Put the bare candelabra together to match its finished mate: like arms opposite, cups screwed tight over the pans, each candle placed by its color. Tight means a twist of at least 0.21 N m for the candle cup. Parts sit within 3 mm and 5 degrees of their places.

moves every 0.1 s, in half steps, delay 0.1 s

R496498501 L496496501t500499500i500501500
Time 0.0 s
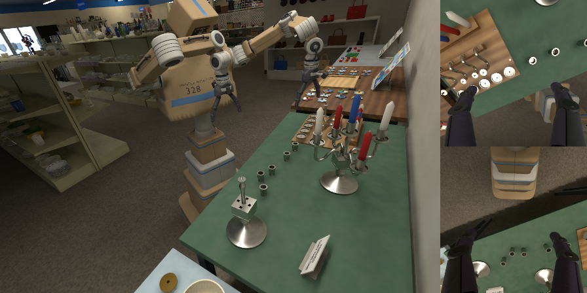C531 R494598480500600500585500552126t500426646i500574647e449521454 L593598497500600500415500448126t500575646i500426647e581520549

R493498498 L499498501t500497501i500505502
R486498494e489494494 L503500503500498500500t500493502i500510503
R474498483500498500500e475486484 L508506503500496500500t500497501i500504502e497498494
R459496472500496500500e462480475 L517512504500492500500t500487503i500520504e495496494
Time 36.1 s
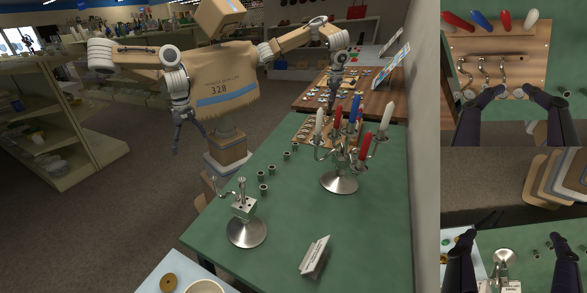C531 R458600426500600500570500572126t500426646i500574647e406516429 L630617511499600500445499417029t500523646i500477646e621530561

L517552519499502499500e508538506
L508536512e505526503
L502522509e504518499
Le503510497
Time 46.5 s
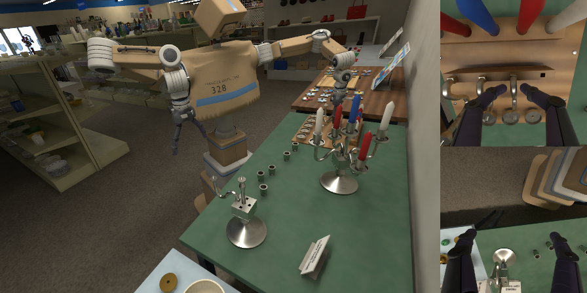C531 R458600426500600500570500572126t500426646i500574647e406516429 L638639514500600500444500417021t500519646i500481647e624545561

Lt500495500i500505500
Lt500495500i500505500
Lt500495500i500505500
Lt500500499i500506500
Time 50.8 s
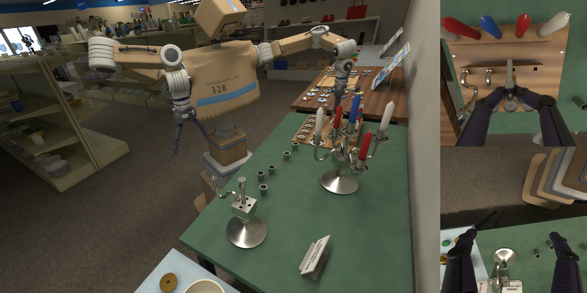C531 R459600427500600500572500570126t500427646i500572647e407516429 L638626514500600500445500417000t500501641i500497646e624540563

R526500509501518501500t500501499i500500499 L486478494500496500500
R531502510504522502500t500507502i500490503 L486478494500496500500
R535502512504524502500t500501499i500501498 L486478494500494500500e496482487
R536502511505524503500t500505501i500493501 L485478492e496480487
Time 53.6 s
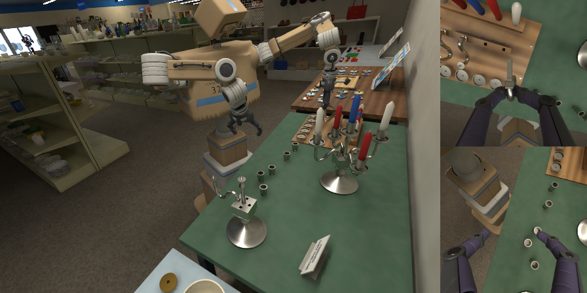C531 R514606445517589543593500463081t500451646i500549647e447530419 L614611496500600501473501404000t500501641i500496646e618525547

R537502518515524492500t500501500i500498500 L480494486500492500500
R539502519513524491500t500505500i500489499 L480492486500492500500
R536504519512524489500t500500501i500501500 L480494486500494500500
R537504520513524488500t500502500i500495500 L480494486500494500500
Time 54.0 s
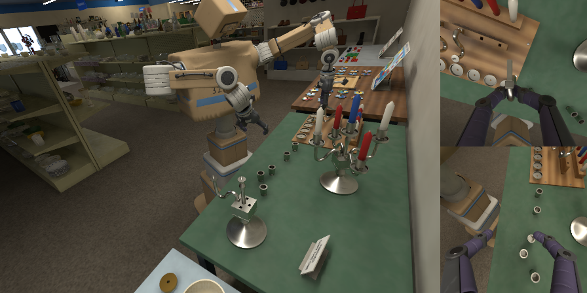C531 R523606449529583548585501448070t500455646i500543647e447537417 L610610493500600501479501402000t500501641i500496646e617524544

R538504522513524488500i500502500 L478494485499492501500
R540504521513524488500 L477494486499492501500
R538502522513524488500i500499500 L478494487500492500500
R537502520512524487500t500504500i500493500e497534497 L478494487500494500500e489490475
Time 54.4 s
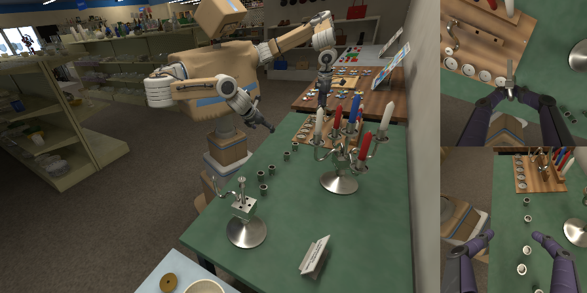C531 R532608453543576549575500434067t500457646i500541646e446545416 L606610490499600500484500401000t500501641i500496646e616524540

R538504522512524487500i500497500 L477494486500494500500e487488477
R537504523511524485500t500508500i500490499 L478494487500492500500e487492477
R538506525511524485500t500503500i500499500 L481496488500492500500
R540504523509524484500t500503500i500495500 L480494486500492500500
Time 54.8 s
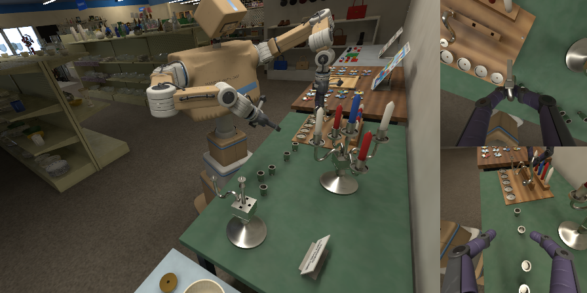C531 R541609458558567547563500422058t500462646i500536646e446553416 L602609487500600501489501401000t500501641i500496646e614522536

R541506525509524484500i500500501 L480494486500492500500
R541504525508524482500i500501500 L480494486500492500500
R542504526510524481500i500499500 L478494485500494500500
R540504526508524482500t500502500i500499500e515550514 L480494486500494500500
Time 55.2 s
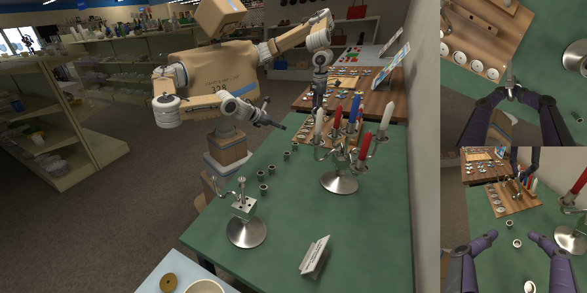C531 R551610462572557540548500412052t500464646i500533647e448563417 L598609483500600501495501400000t500501641i500496646e612522533

R541506528507524481500t500501500i500499500e517552517 L478494487499492499500
R542504529507524481500t500506499i500492499 L478494487499492499500
R541504528507524481500t500504500i500497500 L478494487500492500500
R541504528504524480500t500507499i500489498 L480494486499492501500
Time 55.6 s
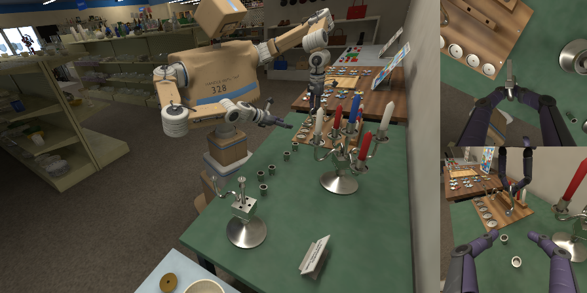C531 R560611467584545530533501406049t500466646i500532646e451573420 L594608480500600500500500400000t500501641i500496646e610522529

R537506526502522482500t500502500i500500501 L478494487499494501500e483490481
R531504523501520483500t500503499i500495499 L477494486500494500500
R527502521502516485500t500500501i500503501 L477492486500492500500
R522502515502512487500 L482494489500494500500
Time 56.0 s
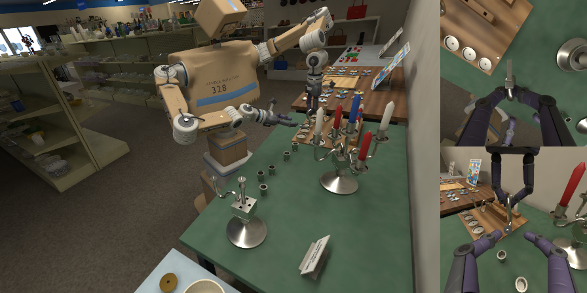C531 R569612472593533517518500402038t500472645i500526646e456586427 L590608477500600500505500400000t500501641i500496646e607520526

R516500512499510490500t500499501e517524522 L486496491500496500500
R511500509499508493500 L490496495500496500500
R505498506 L492496497
R501498504500502497500
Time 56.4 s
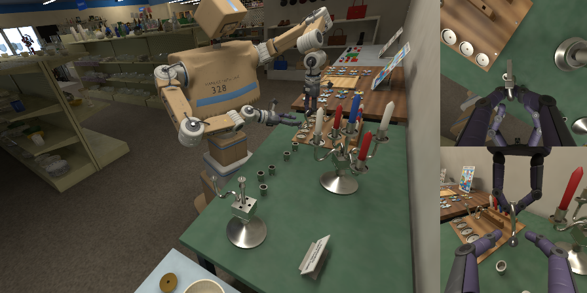C531 R573612474596527510511500401040t500471646i500528647e459592432 L588608475500600501509501400000t500501641i500496646e605520523

hold
hold
hold
hold
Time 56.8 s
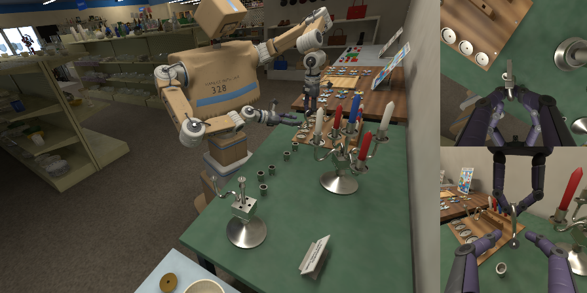C531 R574612474596526509510500400040t500471646i500528647e460592433 L587608475500600500509501400000t500501641i500496646e605520523

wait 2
R499498501t500501500
R504498502i500499500
R511500503t500505499i500494499
R515502505t500503500i500497500
R518504505t500506498i500492498
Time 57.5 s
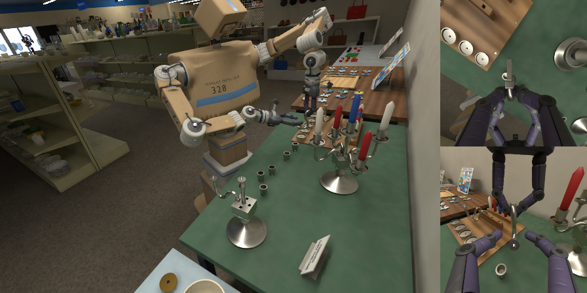C531 R575613474596526509510500400037t500473646i500527646e461593434 L587608475500600500509501400000t500501641i500496646e605520523

R518504502t500499500i500501500
R517502504t500504499i500494499
R517502504t500500501i500500501
R518504505t500504499i500493498
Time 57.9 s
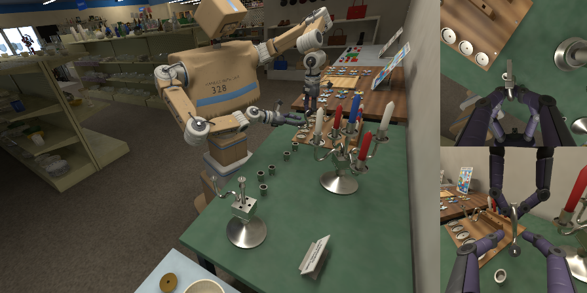C531 R579614475596526510510500400030t500476645i500523646e464593436 L587608475500600500509501400000t500501641i500496646e605520523

R520504504t500500501i500501501
R515502502t500503499i500495499e518494508
R513500502t500498501i500503501
R508500500t500502499i500496499
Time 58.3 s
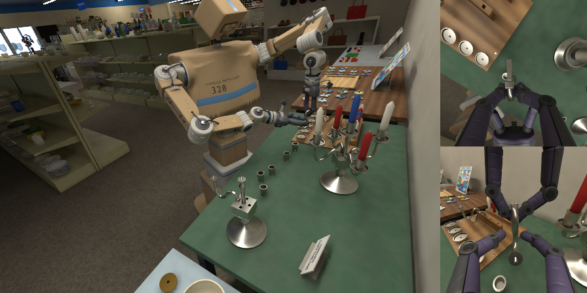C531 R584615476596526510510500400024t500479645i500519646e467593438 L587608475500600500509500400000t500501641i500496646e605520523

R504500502t500499501i500503501
Ri500502501
hold
hold
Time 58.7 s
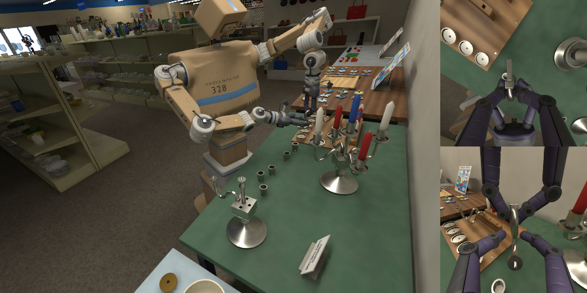C531 R585616476596526510510500400025t500478646i500520646e469593439 L587608475500600500509501400000t500501641i500496646e605520523

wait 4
R497496500
R497496497
hold
R497498497
hold
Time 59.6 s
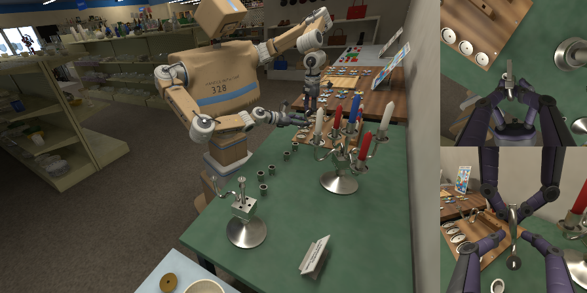C531 R585616475596526510510500400026t500478646i500521646e469593439 L587608475500600500509500400000t500501641i500496646e605520523

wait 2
Rt500505500i500495500
hold
Rt500505500
Rt500505500i500495500
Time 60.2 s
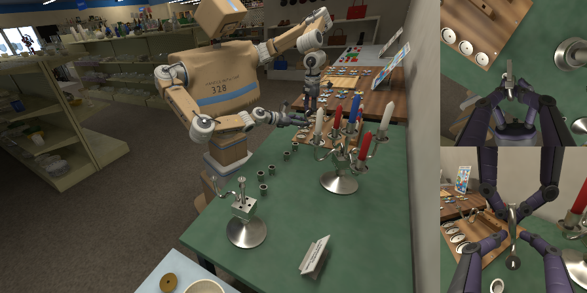C531 R585616475596526509510500400018t500482646i500517646e469593439 L587608475500600500509500400000t500501641i500496646e605520523

Rt500505500i500495500
Rt500505500i500495500
Rt500505500i500495500
Rt500502499i500498499
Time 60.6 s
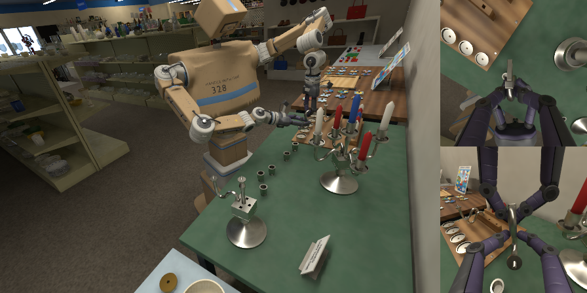C531 R585616475596526509510500400010t500487646i500513647e469593439 L587608475500600500509500400000t500501641i500496646e605520523

Rt500505498i500493497
Rt500507496i500488494
hold
Rt500508497
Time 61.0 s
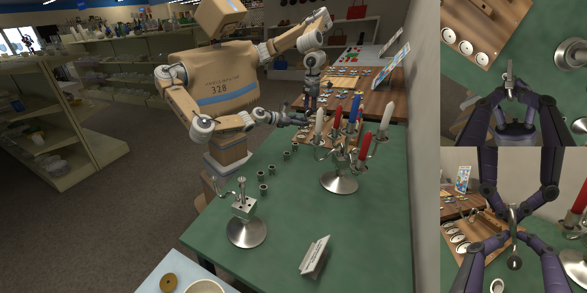C531 R585616475596526509510500400007t500488646i500512646e469593439 L587608475500600500509500400000t500501641i500496646e605520523

Ri500489496
hold
hold
Rt500513494i500481491
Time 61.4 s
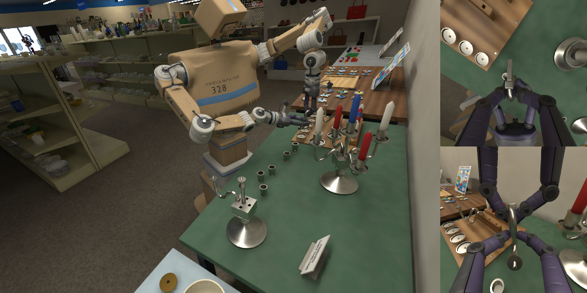C531 R585616475596526509510500400007t500488646i500512646e469593439 L587608475500600500509500400000t500501641i500496646e605520523

Rt500520490i500472485
Rt500521489i500470483
hold
hold
Lt500492496i500521486
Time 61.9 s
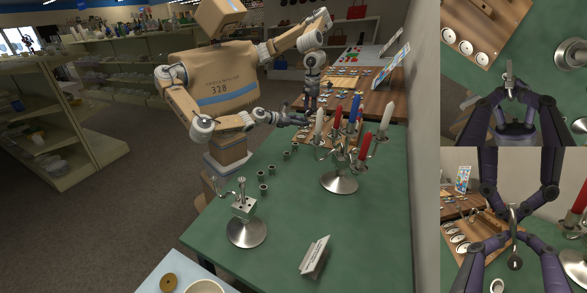C531 R585616475596526509510500400006t500489646i500511646e469593439 L587608475500600500509500400000t500501641i500496646e605520523

Lt500507504i500497501
Lt500519504i500485501
Lt500524503i500479500
Lt500518501i500481500
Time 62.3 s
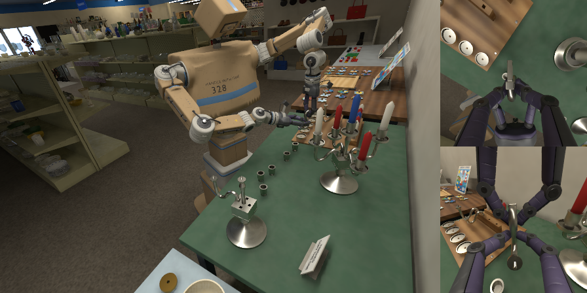C531 R585616475596526509510500400005t500489646i500511646e469593439 L587607475500600500509501400006t500512645i500490647e605520523

Lt500509500
hold
hold
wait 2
R496496501 L499492501
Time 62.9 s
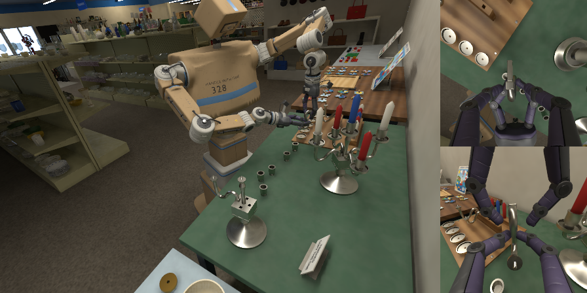C531 R585616475596526509510500400005t500489646i500511646e469593439 L587607475500600500509500400035t500526646i500474647e605520523

R493494501 L501486501
R490494501 L503476503
R486492499 L505466503e491476508
R480492499 L510460505e487466512
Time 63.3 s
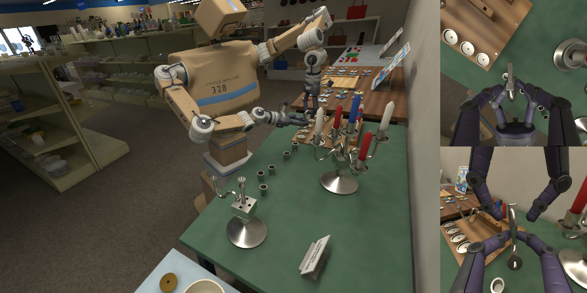C531 R585616475596526509510500400005t500489646i500511646e468593439 L588605475500600500509500400035t500526646i500474647e605519524

R476490497 L512456508500502500500e488468516
R475492496 L520464517500506500500
R473490494500498500500 L528474523500510500500i500502499
R471488491500490500500 L534490529501512499500i500501500
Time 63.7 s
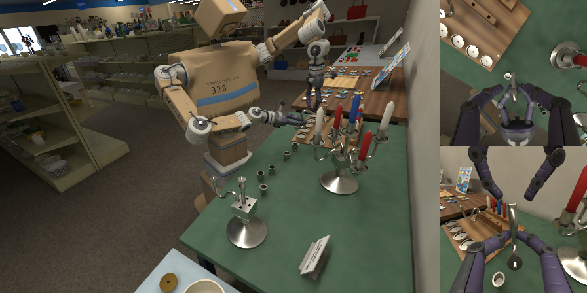C531 R581614474596526509510500400005t500489645i500511646e465593436 L591598476499600500508500400035t500526646i500474647e604513528

R469488490500480503500 L532502530501512499500
R470488487500478506500e477460462 L532506533500514500500
R468488488500480506500e479458465 L532508533500514500500i500501500
R468488488498482507500 L532508533500514500500i500500501
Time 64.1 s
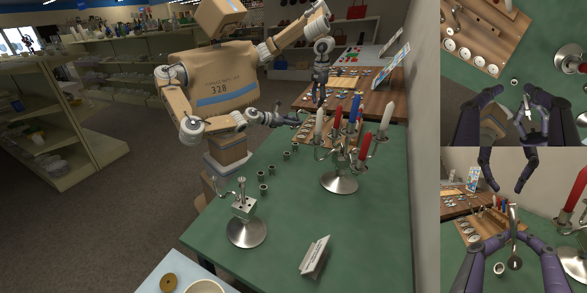C531 R575613472594528520520500402005t500489645i500511646e459588430 L599597483499600500498500400035t500526646i500475647e607513535

R467486487497484508500 L532506530501514499500i500499500
R466484483497486511500 L532504533500514497500i500499500
R464486484497486511500 L531506531499512499500i500502499
R464486484495486512500 L532508533500512500500t500499501i500501500
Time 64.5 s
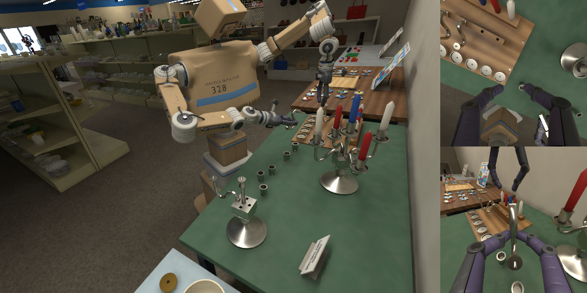C531 R568611470590534529531500405005t500489645i500511646e455581424 L606599489500600501488501401035t500526646i500475647e611514541

R464486484495488512500 L532508533500514500500t500499500
R464484481494488514500 L532506533500514500500
R463484480494488514500 L532506533501514499500
R463484480495490515500 L532506533501514499500
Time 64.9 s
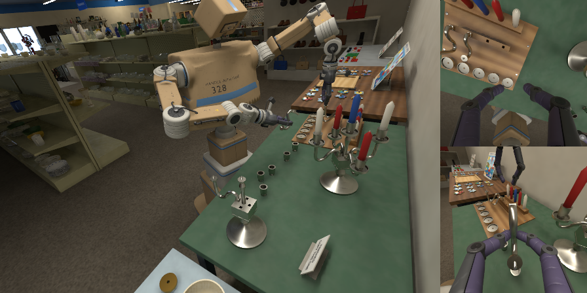C531 R561609466583542535539500408005t500489645i500511646e451572420 L613602496499600500479500402033t500525646i500475647e614517548

R463484480493490517500e488448487 L531508531500514500500
R462484478492490515500e489444488 L531508531499514499500
R460482477491490516500e488448489 L532506533500514497500i500501499
R459484475491492516500e489460494 L532506533501514499500t500499500i500501500e502506520
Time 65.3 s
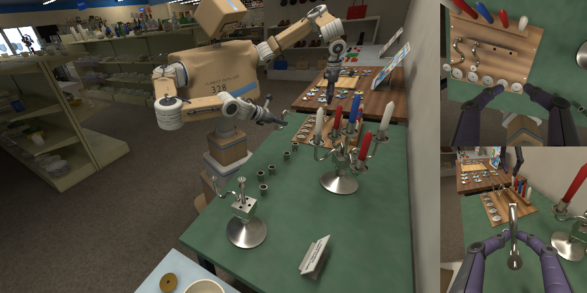C531 R554606462576553539546500411005t500489645i500511646e448562417 L621604502499600500469500405033t500525646i500475647e616519554

R460482477491492516500e490468495 L531506531500514500500e503506519
R458482474491492516500e492470497 L534506532500514500500
R458482474489490518500e497468497 L534508532500512500500i500501500
R458482471489490518500 L534508532501512499500
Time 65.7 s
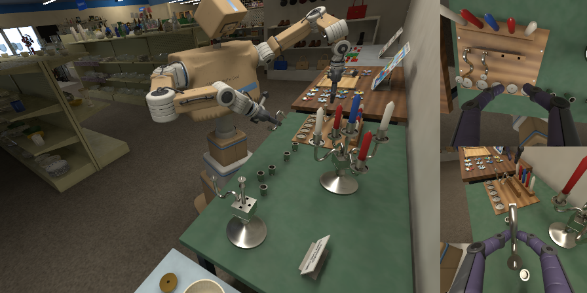C531 R545604457567564539551500414005t500489645i500511646e445555416 L628606508499600500459500409031t500524646i500476647e617520560

R458482471488492519500 L532510533500514497500
R456478469488492519500 L531508531500514497500
R456480472488492519500 L529512533500512500500i500502500e509524516
R456482469488492519500 L528518531500510500500i500501500
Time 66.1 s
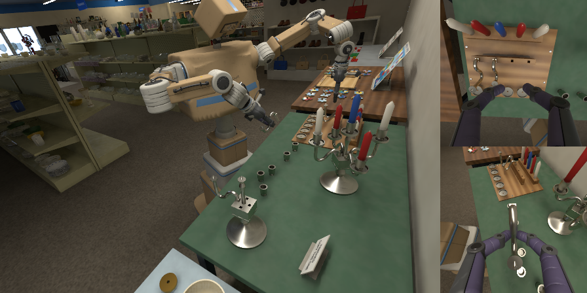C531 R536601450555575537556500417005t500489645i500511646e443547415 L635608515500600500451500413031t500524646i500477647e619523564

R455482468486492520500 L525522528500510500500i500499500
R454482466485492519500 L523526525500508497500i500499500
R454482466485494519500 L519530524500506497500e509530508
R452480465483492520500 L514536522e511534506
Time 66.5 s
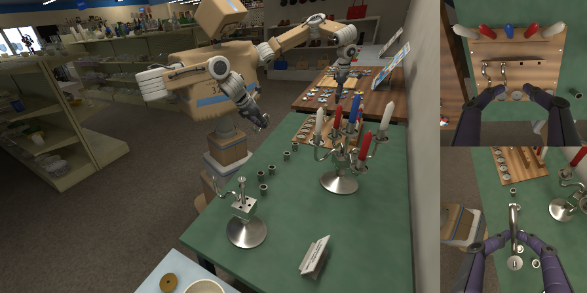C531 R527598443542585532560500420005t500489645i500511646e442538416 L642613521499600500445500417030t500524646i500477647e620528568

R452480465485492522500 L510538518500502500500e510532505
R455482465485494519500 L509540516e508532503
R458484468485494519500 L508540515e507534502
R463484474486494515500e510458518 L505534514e505528503
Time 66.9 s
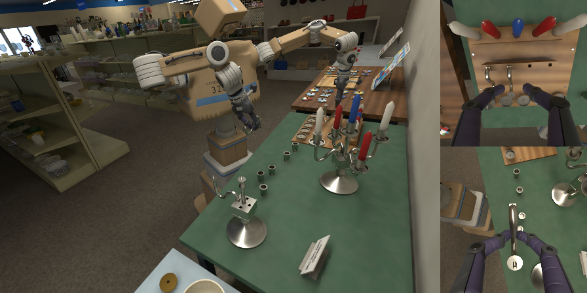C531 R518595436529593524564500423005t500489645i500511646e442529419 L645622525499600501443500418031t500524646i500477647e622535570

R471486480489496512500e506458519 L502526511e504520502
R478490485491498508500e506468513 L501516507
R486494491e507486507 L500510506
R492496497499498501500
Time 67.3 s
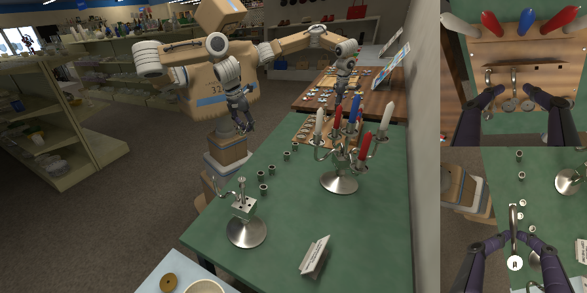C531 R512593431520597517566500425005t500489645i500511646e442522422 L646628527500600501443500418031t500524646i500477647e623539571

R494498500
hold
hold
hold
L496500501
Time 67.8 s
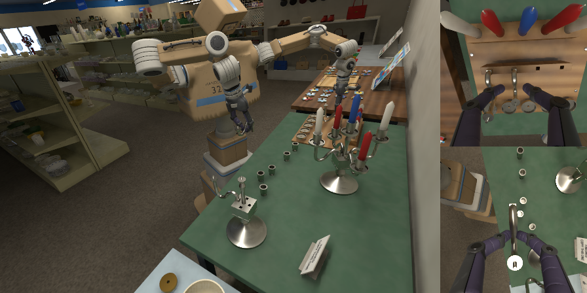C531 R511592430519597516567500425005t500489645i500511646e442521422 L646629527500600501443500418031t500524646i500477647e623540571

L497504500
L497512500
L497518503
L497520503e503518495
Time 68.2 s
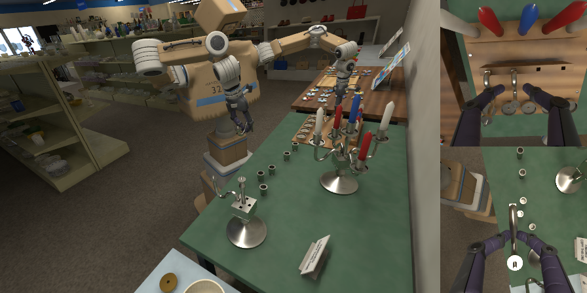C531 R511592430519597516567500425005t500489645i500511646e442521422 L646631527500600501443500418031t500524646i500477647e623540571

L497520503e503520495
L497518503e503518495
L499514501e503514495
L499510501
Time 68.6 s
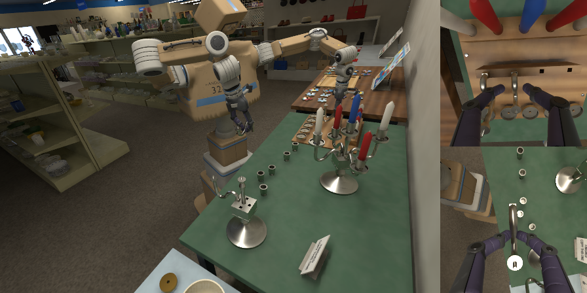C531 R511592430519597516567499425005t500489645i500511646e442521422 L646636527500600501443500418031t500524646i500477647e624544571

L499506501
hold
hold
L496496501
hold
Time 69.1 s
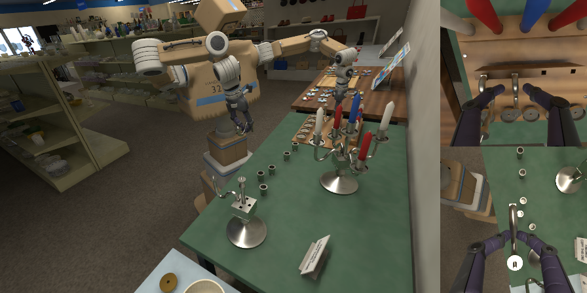C531 R511593430519597516567500425005t500489645i500511646e442521422 L646638527500600501443500418031t500524646i500477647e624545570

hold
hold
Lt500496500i500505500
hold
Lt500496500i500505500
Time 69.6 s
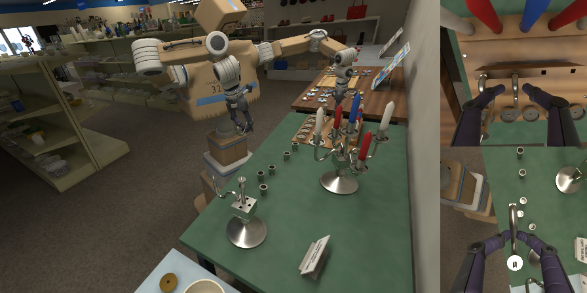C531 R511593430519597516567500425005t500489645i500511646e442521422 L646638527500600501443500418027t500522646i500479647e624545571

Lt500496500i500505500
Lt500496500i500505500
Lt500496500i500505500
Lt500496500i500505500
